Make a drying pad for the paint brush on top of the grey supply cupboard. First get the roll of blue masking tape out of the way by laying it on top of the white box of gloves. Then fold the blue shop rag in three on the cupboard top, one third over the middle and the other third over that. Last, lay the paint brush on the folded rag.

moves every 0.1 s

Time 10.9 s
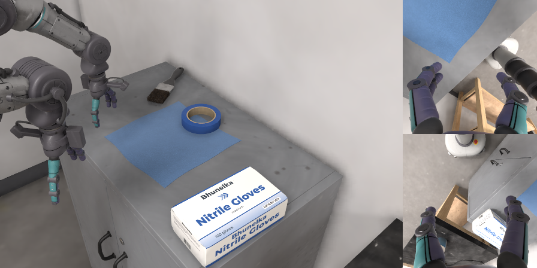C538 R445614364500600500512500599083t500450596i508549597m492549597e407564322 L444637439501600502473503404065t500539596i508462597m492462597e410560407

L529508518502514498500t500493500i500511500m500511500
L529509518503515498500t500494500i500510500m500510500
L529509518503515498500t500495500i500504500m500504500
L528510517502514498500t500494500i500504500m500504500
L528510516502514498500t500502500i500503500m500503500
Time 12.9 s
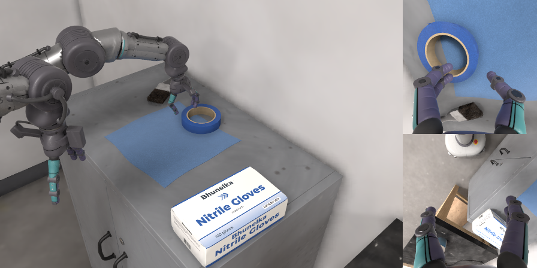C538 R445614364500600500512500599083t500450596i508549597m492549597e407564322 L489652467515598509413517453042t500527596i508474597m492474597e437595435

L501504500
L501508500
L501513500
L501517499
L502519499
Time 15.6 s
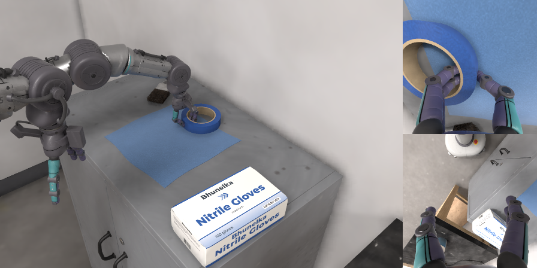C538 R445614364500600500512500599083t500450596i508549597m492549597e407564322 L490664466515598509413517453012t500511596i508487597m492489597e439603436

Lm500519490
hold
hold
L500492500
L500484500
L500476500
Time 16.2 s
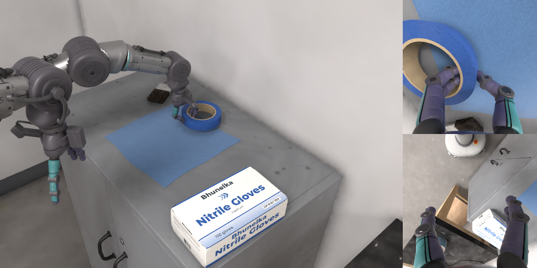C538 R445614364500600500512500599083t500450596i508549597m492549597e407564322 L490660466515598508413517453011t500511596i508487597m492489597e438601436

L500470499500502500500
L502467493501504499500
L504468486501504499500
L505472480500505500500
L505477476500505500500
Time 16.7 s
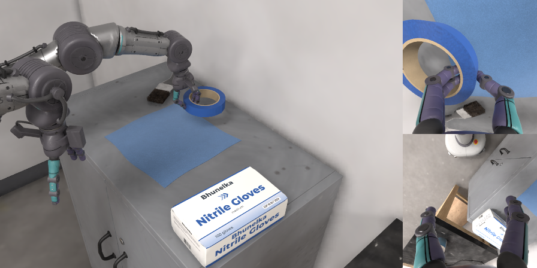C538 R445614364500600500512500599083t500450596i508549597m492549597e407564322 L492645460516598508410518460011t500511596i508487597m492489597e437592432

L505484474500506500500
L505488473500507500500
L506491472500508500500
L507493469500508500500
L506495467500508500500
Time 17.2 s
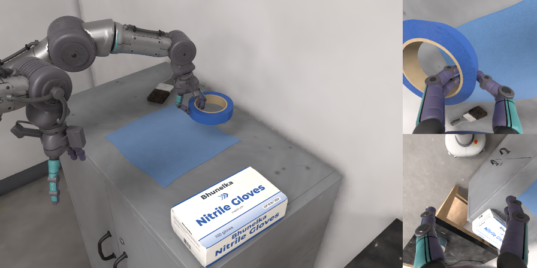C538 R445614364500600500512500599083t500450596i508549597m492549597e407564322 L495640445517598506406518472011t500511595i508487597m492489597e436586425

L505495467500508500500
L505496467500509500500
L505498466500508500500
L505500466500508500500
L506501466500508500500
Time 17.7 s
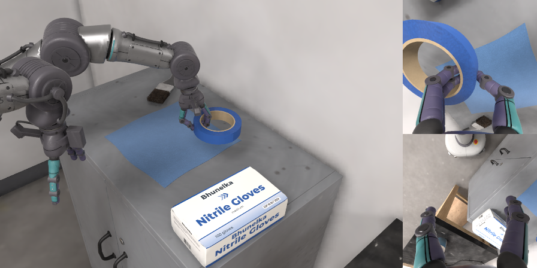C538 R445614364500600500512500599083t500450596i508549597m492549597e407564322 L497639427517598503402518487011t500511595i508487597m492489597e437584416

L506500467499508500500
L505499468499508499500
L504500469500508499500
L503501469500507500500
L502501468500507500500
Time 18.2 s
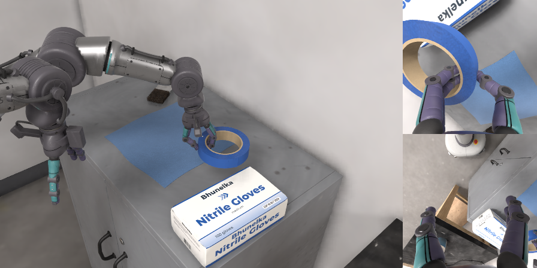C538 R445614364500600500512500599083t500450596i508549597m492549597e407564322 L500639411518598501402518499011t500511595i508487597m492489597e438585408

L501502468500508500500
L502501468500508500500t500478488m500520490
L503501467500508500500
L504502467500508499500
L505502467500507499500
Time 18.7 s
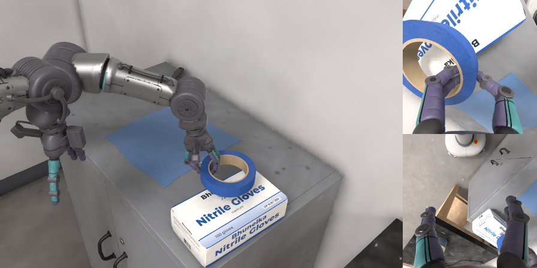C538 R445614364500600500512500599083t500450596i508549597m492549597e407564322 L501640394518598498403518514011t500511596i508488597m492489597e439588400

L504502473500506500500
L503501481499505500500
L501500490
hold
hold
hold
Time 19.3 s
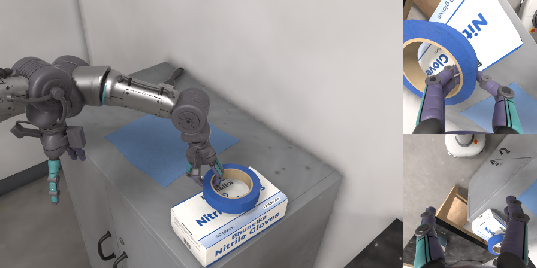C538 R445614364500600500512500599083t500450596i508549597m492549597e407564322 L502641385518598496404518520011t500511596i508488597m492489597e440593396

L501501500
L501503499
L501505499501500500500
L501506500
L500505500
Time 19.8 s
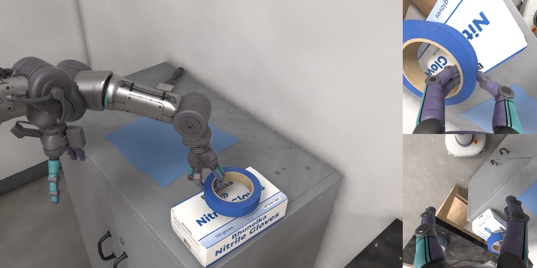C538 R445614364500600500512500599083t500450596i508549597m492549597e407564322 L503643385518598497404518520011t500511596i508488597m492489597e441595396

L500505500
L500505499
L500506499
L499506500
L499505500
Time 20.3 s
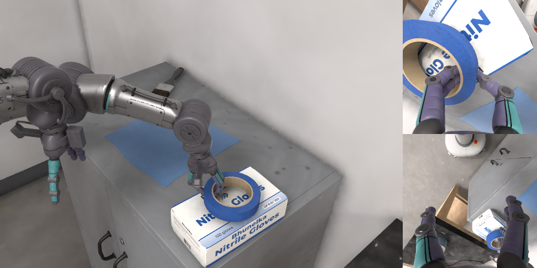C538 R445614364500600500512500599083t500450596i508549597m492549597e407564322 L502647385518598497404518520011t500511596i508488597m492489597e441596396

L500505499
L500505499
L500505500500499500500
L500505500
L500499500500500500500
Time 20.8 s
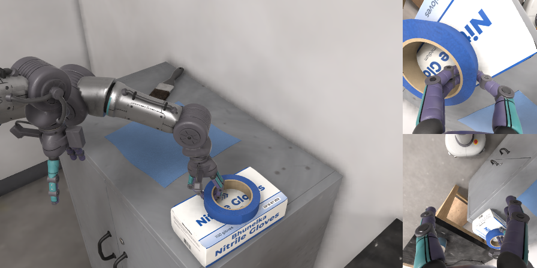C538 R444614364500600500512500599083t500450596i508549597m492549597e407564322 L503649385518598497404518519011t500511596i508488597m492489597e441597396

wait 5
Lt500484492i500514494m500515493
Lt500495499i500504499m500505499
Lt500501500i500499500m500499500
hold
Li500499500m500499500
Lt500501500
Lt500503500i500497500m500497500
Lt500508500i500494500m500492500
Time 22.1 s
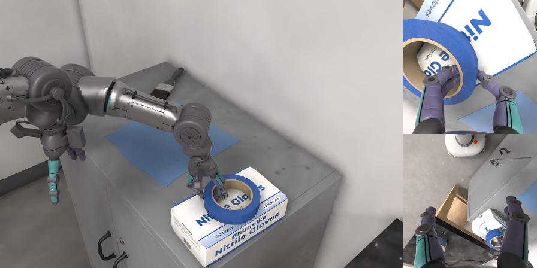C538 R445614364500600500512500599083t500450596i508549597m492549597e407564322 L503648385518598497404518520017t500514596i508485597m492486597e441596396

Lt500511500i500491500m500490500
Lt500510500i500491500m500490500
Lt500506500i500494500
hold
hold
hold
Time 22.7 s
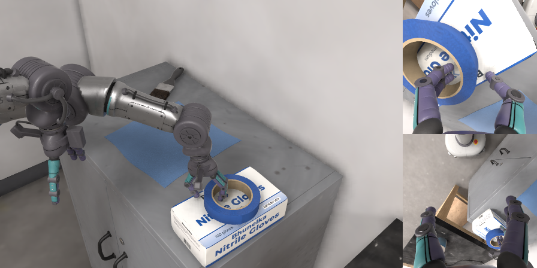C538 R445614364500600500512500599083t500450596i508549597m492549597e407564322 L503648385518598497404518520039t500526596i508475597m492475597e441596396

hold
hold
L499489501500500501500
L499479501
L498477503501503501500
L498481507502505501500
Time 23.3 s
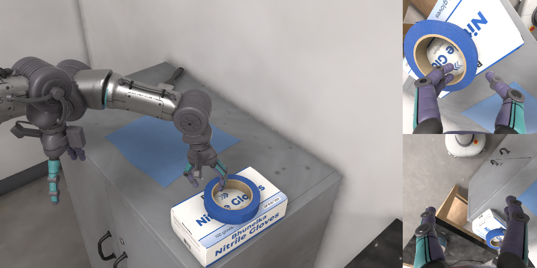C538 R445614364500600500512500599083t500450596i508549597m492549597e407564322 L502641386516599498404516522039t500526596i508475597m492475597e441595396

L497488519503509501500
L496495532504512501500
L494499542505513502500
L494501546505513502500
L494502542504513502500
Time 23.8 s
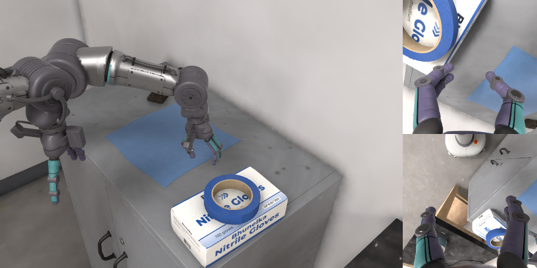C538 R445614364500600500512500599083t500450596i508549597m492549597e407564322 L500639405514599502411511544039t500526596i508475597m492475597e440588405

L495504537503512502500
L497509534502511503500
L498514533502511503500
L498519533502511503500
L497522532502511503500
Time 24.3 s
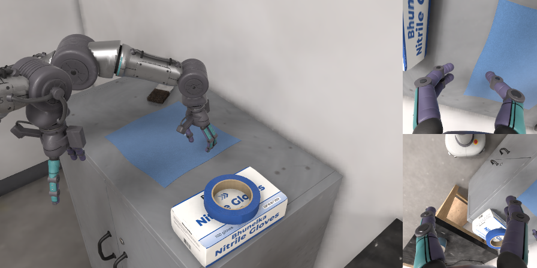C538 R445614364500600500512500599083t500450596i508549597m492549597e407564322 L499646423509600503422505562039t500526596i508475597m492475597e441591415

L496526532502512503500
L495528531502511503500
L496524525502509502500
L497518517501506502500
L498509508501503501500
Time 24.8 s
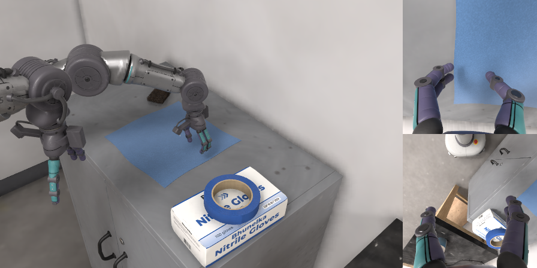C538 R445614364500600500512500599083t500450596i508549597m492549597e407564322 L497658436505600505432500574039t500526596i508475597m492475597e442599423

L499503502
hold
L500499500500500500500
L500499500
hold
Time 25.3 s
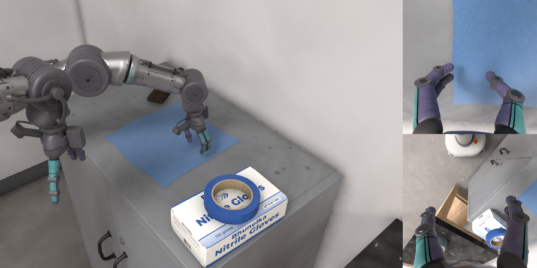C538 R445614364500600500512500599083t500450596i508549597m492549597e407564322 L497658436505600505433500574039t500526596i508475597m492475597e442600423

L499502499
L500504499
L500505500
L500506499
L500506499
